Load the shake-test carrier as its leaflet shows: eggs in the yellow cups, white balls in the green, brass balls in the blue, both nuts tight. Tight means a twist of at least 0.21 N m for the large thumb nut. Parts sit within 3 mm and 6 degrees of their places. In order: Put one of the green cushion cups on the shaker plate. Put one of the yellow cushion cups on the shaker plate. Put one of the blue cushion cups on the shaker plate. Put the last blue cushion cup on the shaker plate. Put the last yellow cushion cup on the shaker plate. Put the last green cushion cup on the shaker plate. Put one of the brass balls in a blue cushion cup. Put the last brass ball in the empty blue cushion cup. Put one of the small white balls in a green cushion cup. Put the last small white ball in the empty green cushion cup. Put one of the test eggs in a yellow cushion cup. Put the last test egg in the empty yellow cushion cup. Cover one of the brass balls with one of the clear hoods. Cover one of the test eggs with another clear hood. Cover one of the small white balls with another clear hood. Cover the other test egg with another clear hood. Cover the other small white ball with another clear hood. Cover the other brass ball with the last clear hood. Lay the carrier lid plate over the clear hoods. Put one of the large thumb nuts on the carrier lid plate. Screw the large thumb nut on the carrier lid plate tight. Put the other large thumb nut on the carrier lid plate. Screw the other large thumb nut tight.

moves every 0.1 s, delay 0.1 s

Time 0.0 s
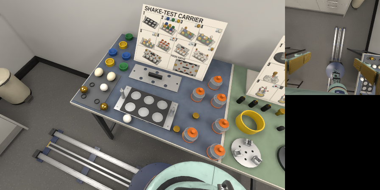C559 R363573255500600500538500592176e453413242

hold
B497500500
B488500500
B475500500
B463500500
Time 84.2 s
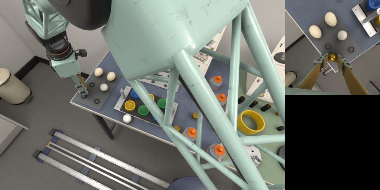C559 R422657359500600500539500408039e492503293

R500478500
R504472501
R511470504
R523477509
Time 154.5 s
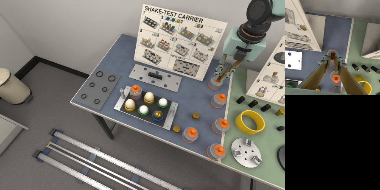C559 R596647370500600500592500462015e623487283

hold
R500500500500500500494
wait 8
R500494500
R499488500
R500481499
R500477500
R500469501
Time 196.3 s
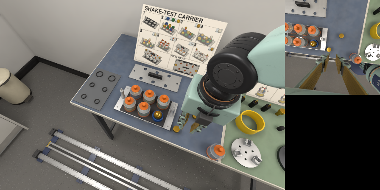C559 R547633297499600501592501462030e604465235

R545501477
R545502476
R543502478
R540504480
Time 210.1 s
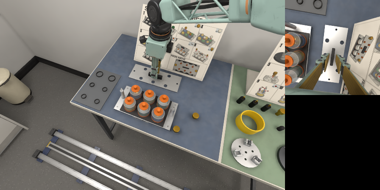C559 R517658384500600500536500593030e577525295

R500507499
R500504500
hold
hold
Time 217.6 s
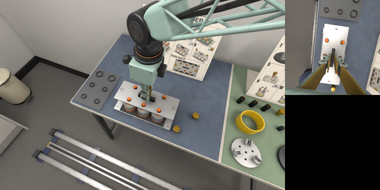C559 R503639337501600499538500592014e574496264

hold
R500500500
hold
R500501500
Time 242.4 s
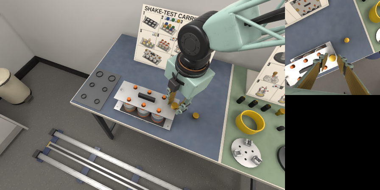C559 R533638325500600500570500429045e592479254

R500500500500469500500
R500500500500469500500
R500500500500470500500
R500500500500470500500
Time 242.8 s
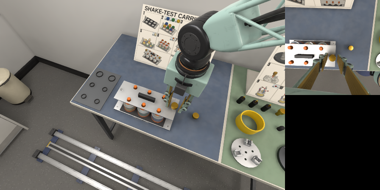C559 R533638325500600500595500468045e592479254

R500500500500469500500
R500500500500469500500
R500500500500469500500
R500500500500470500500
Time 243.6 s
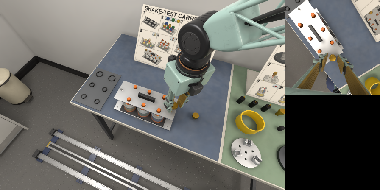C559 R533638325500600500582500557045e592479254

R500500501500469500500
R500500501500470500500
R500500500500470500500
R500500500500473500500
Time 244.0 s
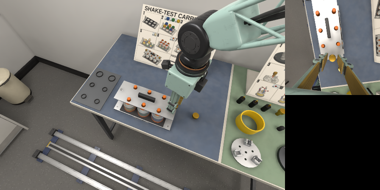C559 R533638325500600500548500588045e592479255

R500500500500485500500
hold
R501500500500500500500
hold
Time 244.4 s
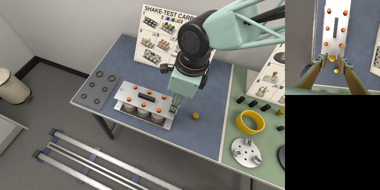C559 R533638325500600500541500591045e592479255

R500500500
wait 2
R500500500500500500460
R500500500500500500460
R500500500500500500460
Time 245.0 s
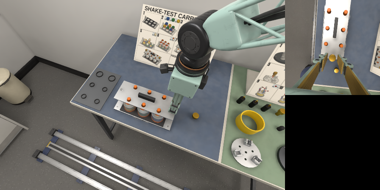C559 R533638325500600500541500591041e592479255

R500500500500500500466
hold
R500500500
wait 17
R500500500500502500500
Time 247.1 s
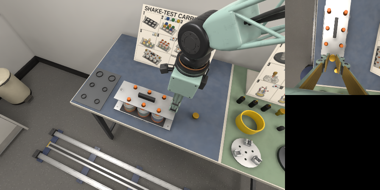C559 R533638325500600500541500591028e592479255

R500500500500508500500
R500500500500513500500
R500500500500515500500
R500500500500515500500
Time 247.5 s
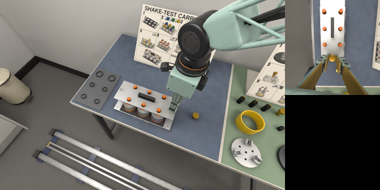C559 R533638325500600500555500583028e592479254

R500500500500516500500
R500500500500516500500
R500500500500515500500
R500500500500515500500
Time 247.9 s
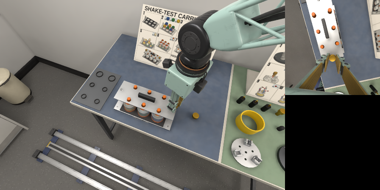C559 R533638325500600500575500566028e592479254

R500500500500515500500
R500500500500515500500
R500500500500516500500
R500500500500516500500
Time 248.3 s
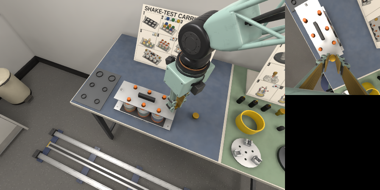C559 R533638325500600500588500547028e592479254

R500500500500515500500
R500500500500515500500
R500500500500515500500
R500500500500515500500
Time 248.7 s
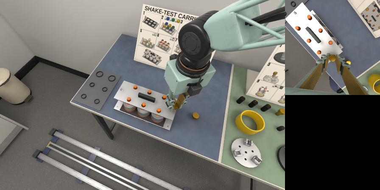C559 R533638325500600500596500529028e592479254

R500500500500516500500
R500500500500514500500
hold
R500500500500502500500
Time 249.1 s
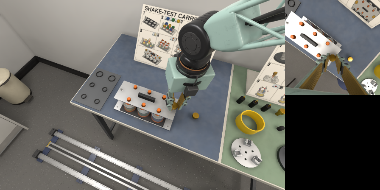C559 R533638325500600500599500510028e592479254

hold
hold
R500500500500504500500
R500500500500518500500
R500500500500530500500
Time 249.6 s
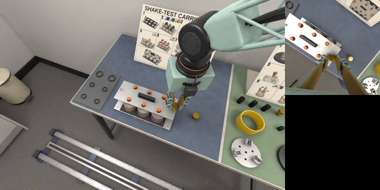C559 R533638325500600500600500493028e592479254

R500500500499535500500
R500500500499536500500
R500500500500536500500
R500500500500536499500
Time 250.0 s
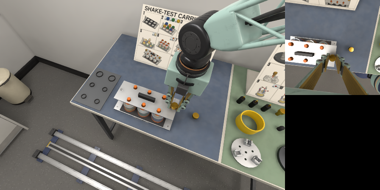C559 R533638325500600500582500442028e592479254

R500500500500536500500
R500500500500536500500
R500500500500536500500
R500500500500536500500
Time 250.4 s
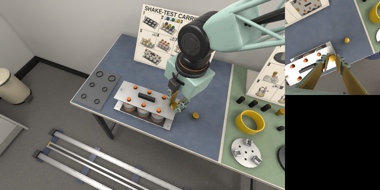C559 R533638325500600500546500411028e592479254

R500500500500536500500
R500500500500535500500
R500500500500536500500
R500500500500536500500
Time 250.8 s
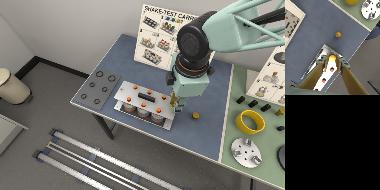C559 R533638325500600500487500401028e592479254

R500500500500535500500
R500500500500525501500
R501500500500511500500
hold
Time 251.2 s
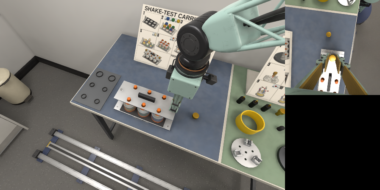C559 R533638325500600500459500409028e592479254

hold
R500500500500500500516
hold
hold
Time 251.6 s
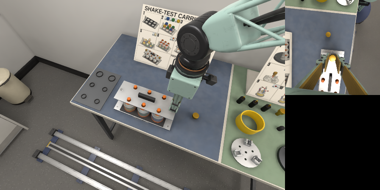C559 R533638325500600500459500409042e592479254

hold
hold
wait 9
R500500500500496500500
R500500500500485500500
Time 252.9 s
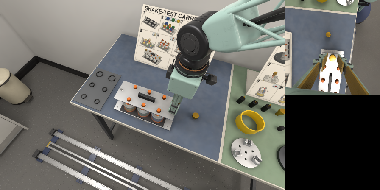C559 R533638325500600500459500409045e592479254

R500500500500474500500
R500500500500469500500
R500500500500469500500
R500500500500469500500
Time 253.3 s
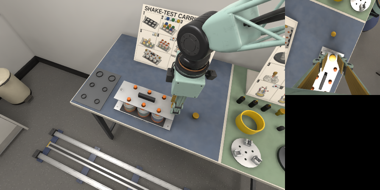C559 R533638325500600500502500400045e592479254

R500500500500469500500
R500500500500469500500
R500500500500470500500
R500500500500470500500
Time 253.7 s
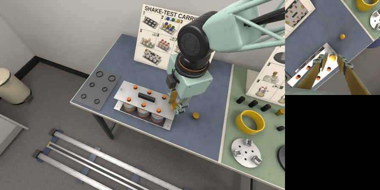C559 R533638325500600500542500409045e592479254

R500500500500469500500
R500500500500469500500
R500500500500470500500
R500500500500470500500
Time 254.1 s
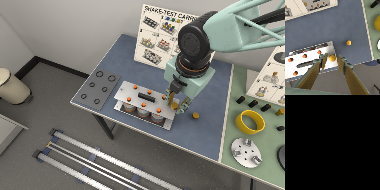C559 R533638325500600500578500437045e592479254

R500500500500469500500
R500500500500469500500
R500500500500469500500
R500500500500470500500
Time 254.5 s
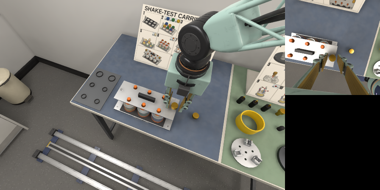C559 R533638325500600500598500479045e592479254

R500500500500470500500
R500500500500469500500
R500500500500469500500
R500500500500469500500
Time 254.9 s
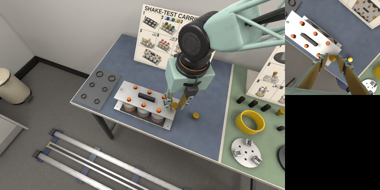C559 R533638325500600500595500531045e592479254

R500500500500469500500
R500500500500470500500
R500500500500470500500
R500500500500469500500
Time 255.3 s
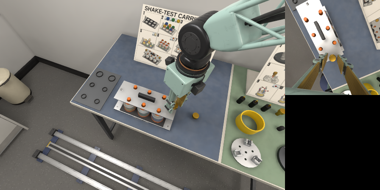C559 R533638325500600500575501566045e592479254

R500500500500469500500
R500500501500473500500
R500500501500485500500
hold
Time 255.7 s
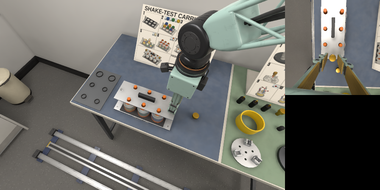C559 R533638325500600500542501591045e592479255

hold
hold
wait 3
R501500499500500500460
R501500499500500500460
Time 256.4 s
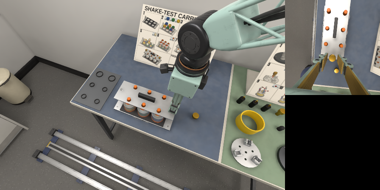C559 R533638325500600499541501591045e592479255

R500500500500500500460
R499500501500500500461
hold
hold
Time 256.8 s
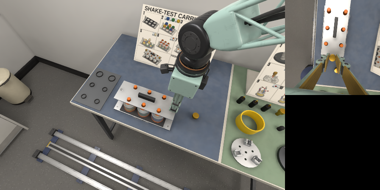C559 R533638325500600499541501591028e592479255

R500500500
hold
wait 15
R500500500500504500500
R500500500500518500500
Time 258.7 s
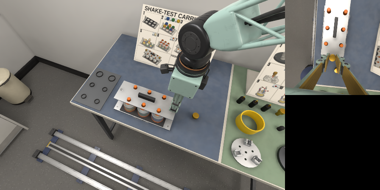C559 R533638325500600500543501590028e592479255

R500500500500531500500
R500500500500536500500
R499500500500536500500
R499500500500536500500
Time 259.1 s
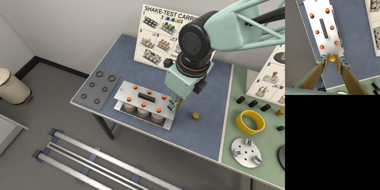C559 R533638325500600500581500558028e592479254

R499500500500536500500
R500500500500536500500
R500499500500536500500
R500499500500536500500
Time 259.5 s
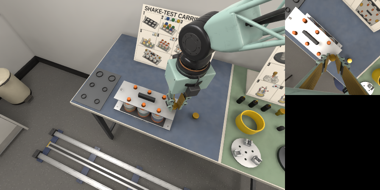C559 R533638324500600500600500501028e592479254

R500499500500536500500
R500499500499536500500
R500499500499536500500
R500499500500536500500
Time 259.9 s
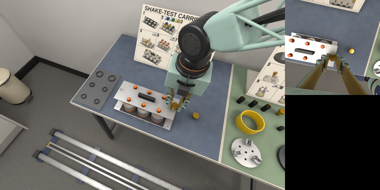C559 R533638324499600499589500455028e592479254

R500499500500536499500
R500499500500536500500
R500499500500536500500
R500500500500536500500
